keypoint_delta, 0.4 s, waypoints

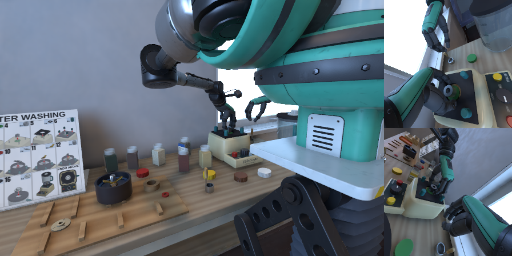R 305 193 941, -26 96 2, -96 -26 6, 10, tips 15 35 124, 21 59 125, 4 60 125, -12 60 122, -27 62 109. L 166 220 866, -1 100 -1, -63 -1 -78, 40, tips 15 -20 124, 23 -74 125, 6 -75 125, -10 -41 66, -21 -39 60. Base. Camera 343, -1 24 97, 100 3 0

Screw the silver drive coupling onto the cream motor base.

R500500501504501499495499499t500500500i500500500m500500500r500500500l500500500 L500500500528500487472500513t500500500i500500500m500499500r500500499l500500500 B500500500
